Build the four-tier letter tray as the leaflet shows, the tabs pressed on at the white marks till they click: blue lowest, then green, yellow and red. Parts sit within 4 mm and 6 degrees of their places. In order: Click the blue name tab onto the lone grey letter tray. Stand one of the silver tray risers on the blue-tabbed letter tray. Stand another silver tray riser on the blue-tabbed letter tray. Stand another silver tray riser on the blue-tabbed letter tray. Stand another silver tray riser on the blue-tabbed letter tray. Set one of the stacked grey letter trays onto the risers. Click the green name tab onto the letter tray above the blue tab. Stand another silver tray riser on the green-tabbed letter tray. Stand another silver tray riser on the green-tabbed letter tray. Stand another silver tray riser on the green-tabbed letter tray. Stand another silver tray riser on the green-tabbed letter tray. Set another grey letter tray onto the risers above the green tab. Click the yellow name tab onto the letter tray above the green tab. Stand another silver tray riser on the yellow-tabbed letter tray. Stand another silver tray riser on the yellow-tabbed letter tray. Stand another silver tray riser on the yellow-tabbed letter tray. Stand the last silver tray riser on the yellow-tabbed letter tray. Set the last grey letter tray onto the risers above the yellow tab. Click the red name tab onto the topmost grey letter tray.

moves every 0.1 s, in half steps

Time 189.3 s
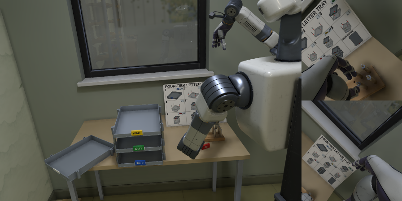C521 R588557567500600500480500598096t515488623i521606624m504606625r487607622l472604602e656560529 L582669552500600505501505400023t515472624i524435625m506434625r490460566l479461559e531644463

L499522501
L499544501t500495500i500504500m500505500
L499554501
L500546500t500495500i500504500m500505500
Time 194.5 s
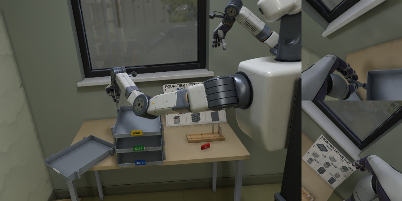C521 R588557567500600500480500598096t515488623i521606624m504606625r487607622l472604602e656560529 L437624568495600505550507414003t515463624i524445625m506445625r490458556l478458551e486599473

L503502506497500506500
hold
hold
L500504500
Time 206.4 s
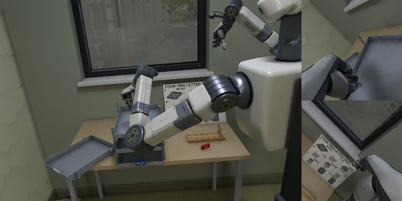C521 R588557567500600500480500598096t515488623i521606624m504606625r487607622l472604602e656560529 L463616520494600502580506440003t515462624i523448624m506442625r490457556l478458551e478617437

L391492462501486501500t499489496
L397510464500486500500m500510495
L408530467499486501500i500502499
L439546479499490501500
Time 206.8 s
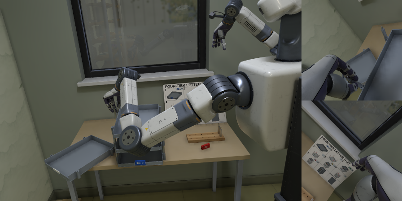C521 R588557567500600500480500598096t515488623i521606624m504606625r487607622l472604602e656560529 L444617514494600502585506447003t515462624i523447625m506442625r490457556l478458551e475614429

L469546489
L492532497
Lt498492497i499500500m500508496
hold
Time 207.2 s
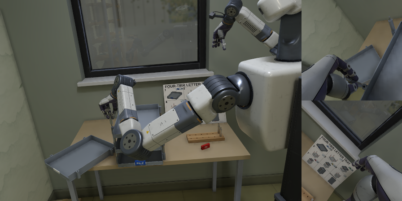C521 R588557567500600500480500598096t515488623i521606624m504606625r487607622l472604602e656560529 L438624511494600502586506450003t515463624i523448625m506442625r490457556l478458551e476616426

hold
L500500500
L501500501
L503500503
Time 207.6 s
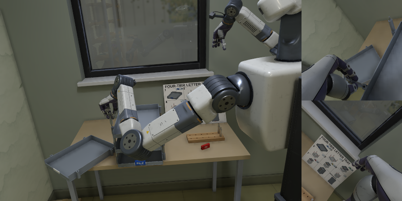C521 R588557567500600500480500598096t515488623i521606624m504606625r487607622l472604602e656560529 L438624512493600502586506450003t514463624i523447625m507442625r490457556l478458551e476616426

L503504503501498499500
L501508501
L500512500
L500508500
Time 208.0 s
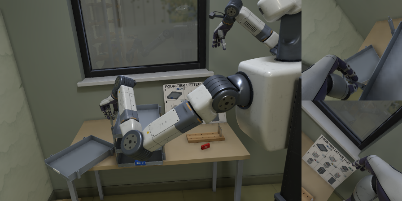C521 R588557567500600500480500598096t515488623i521606624m504606625r487607622l472604602e656560529 L438626512494600502587506451004t514463624i523447625m507442625r490457556l478458551e477617426

L500504500
L500502500
L500504500
L500506500
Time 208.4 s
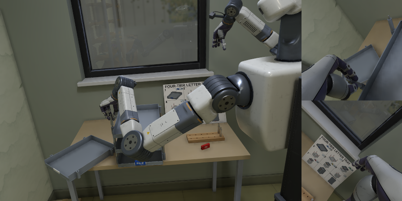C521 R588557567500600500480500598096t515488623i521606624m504606625r487607622l472604602e656560529 L438627512494600502587506451004t514463624i523447625m507442625r490457556l478458551e477618426

L500510500
L500512500
L500512500
L500510500
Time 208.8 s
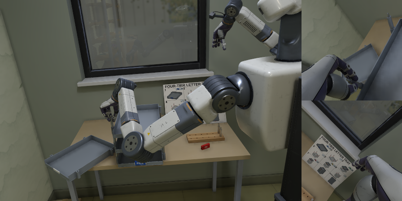C521 R588557567500600500480500598096t515488623i521606624m504606625r487607622l472604602e656560529 L438629512494600502587506451004t514463624i523447625m507442625r490457556l478458551e478619425

hold
hold
L500502500500502500500t500492498i500501500m499507497
Lt500497499m500503499
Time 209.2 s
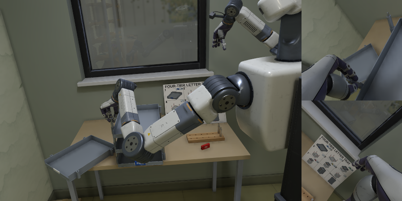C521 R588557567500600500480500598096t515488623i521606624m504606625r487607622l472604602e656560529 L438629512494600502587506450004t514463624i523447625m506442625r490457556l478458551e478619425

Lt500501500i500499500m500499500
Lt500503500i500497500m500497500
Lt500505500i500495500m500495500
L500496500t500508500i501488500m500492500r500501504l500501501
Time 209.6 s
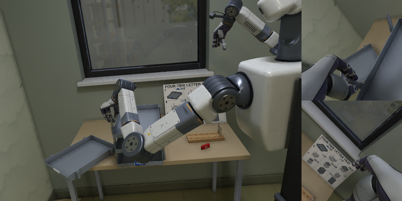C521 R588557567500600500480500598096t515488623i521606624m504606625r487607622l472604602e656560529 L438630512494600502586506450010t514466624i523444625m506439625r490457556l478458551e478619425

L503472500t501506500i500490500m500495500r500501503l500502505
L511446503500502500500m500498500r500502507l500501504
L538434510500514500500i500498500r500501504l500501503
L572440518500526500500l500500502
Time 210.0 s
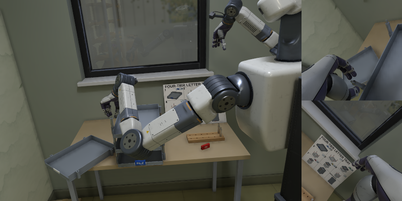C521 R588557567500600500480500598096t515488623i521606624m504606625r487607622l472604602e656560529 L440623512494600502586506449023t515472624i523434625m506434625r490459561l478460555e476616427

L595468524500534500500r500500502
L606498527500538500500l501500502e506510506
L610522528499540499500r500500502e511518503
L609532527499540499500r500500502l500500502
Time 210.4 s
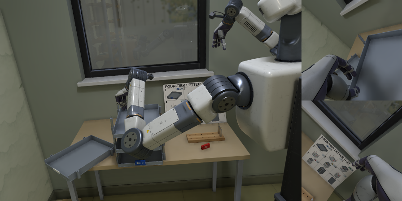C521 R588557567500600500480500598096t515488623i521606624m504606625r487607622l472604602e656560529 L462619518494600504568507427023t515472624i523434625m506434625r490459564l479460558e477617429

L607536528500540497500
L609538527501540499500l500500501
L607538528501538499500
L609538527499538499500l501501501
